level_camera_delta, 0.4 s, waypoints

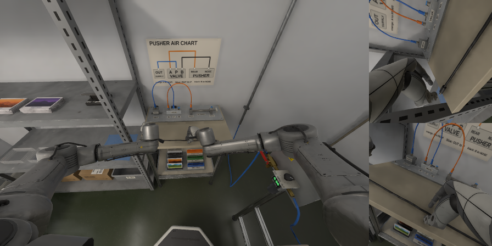R 24 648 512, -29 95 8, -8 -11 99, 12, tips 15 30 134, 16 71 135, 7 47 80, -11 43 71. L -274 622 518, -61 79 3, -2 2 -100, 10, tips 15 -31 133, 17 -68 134, 7 -47 79, -11 -44 71. Base. Head 3 44. Camera 671, 0 70 72, 100 0 0

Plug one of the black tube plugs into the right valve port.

R502501501498497500501t500500500i500500500m500500500r500500501 L496523500499500503501t499502501i500496500m500500495r500500497 B500500500
